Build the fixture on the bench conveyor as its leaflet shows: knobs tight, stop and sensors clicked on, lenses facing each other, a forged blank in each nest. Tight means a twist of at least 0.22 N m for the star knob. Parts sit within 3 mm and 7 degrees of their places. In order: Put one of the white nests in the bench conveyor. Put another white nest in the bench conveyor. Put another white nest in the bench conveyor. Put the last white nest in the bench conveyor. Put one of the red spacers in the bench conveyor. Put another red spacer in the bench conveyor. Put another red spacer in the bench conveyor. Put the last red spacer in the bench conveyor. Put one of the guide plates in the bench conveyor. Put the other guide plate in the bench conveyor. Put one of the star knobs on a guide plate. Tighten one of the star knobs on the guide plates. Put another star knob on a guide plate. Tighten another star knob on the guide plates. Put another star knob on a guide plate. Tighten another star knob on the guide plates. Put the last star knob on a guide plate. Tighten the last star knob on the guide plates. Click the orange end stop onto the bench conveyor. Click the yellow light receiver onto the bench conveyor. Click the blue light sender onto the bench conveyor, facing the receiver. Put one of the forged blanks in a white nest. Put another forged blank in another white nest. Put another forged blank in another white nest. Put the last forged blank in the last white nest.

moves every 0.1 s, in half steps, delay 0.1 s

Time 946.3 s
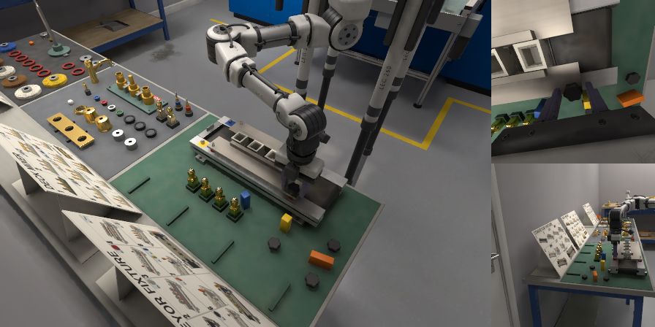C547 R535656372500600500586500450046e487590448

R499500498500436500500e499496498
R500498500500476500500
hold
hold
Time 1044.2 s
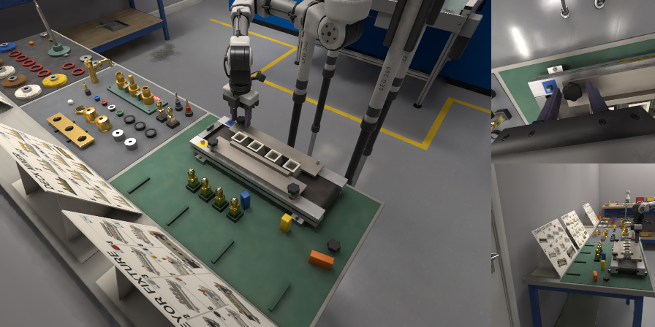C547 R498657446500600500580500440046e507586535

hold
R500500500500500500461
hold
hold
R500500500499508498500
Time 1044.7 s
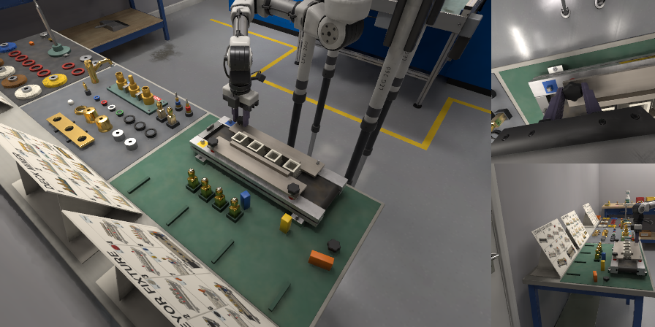C547 R498657446500600500580500440032e507586535

R502500499499546498500
R502500499500586500500
R502500499498604501500
R502500499498608501500e502510503
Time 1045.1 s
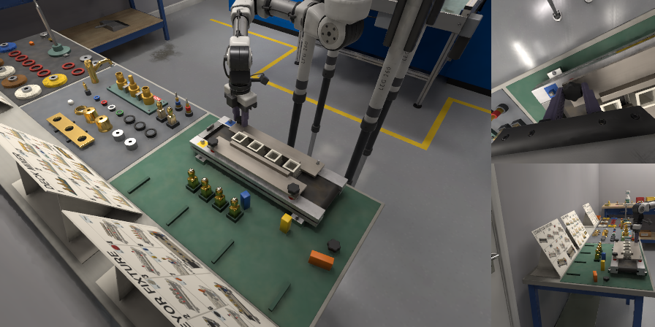C547 R498657446500600500556500417032e507588535

R503500498500610500500e500508503
R503500498499610498500
R502500496499610498500
R502500496498610501500
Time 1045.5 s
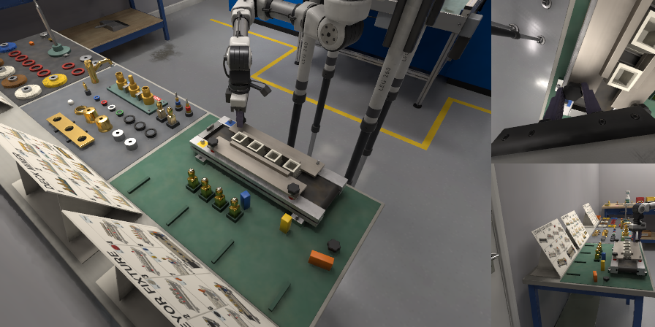C547 R498657446500600500480500402032e507590535

R502500496498610501500e502514499
R502500496498610501500e502512499
R501500494497610500500e502514499
R501500494497608500500
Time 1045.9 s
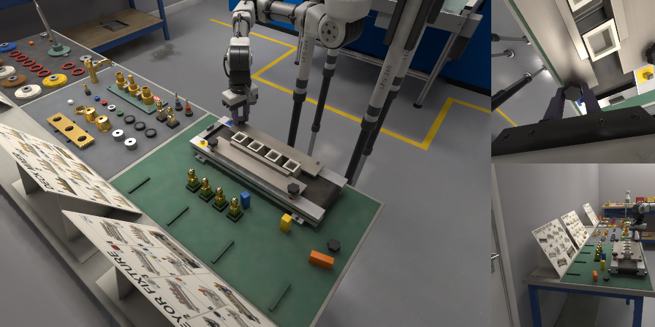C547 R498657447500600501415500447032e508593536

R500500493498608501500
R500500493498610501500
R500500493498610501500e502520499
R498500494498610501500e502516499
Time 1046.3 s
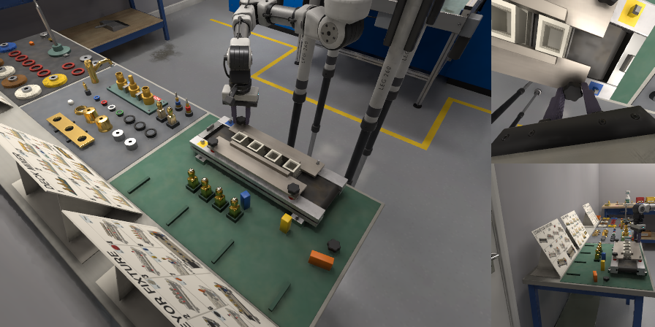C547 R498657446501600501406500534032e509598536

R497500492498610501500e500518497
R497500492500610503500
R495500494500610503500
R495500494500610503500
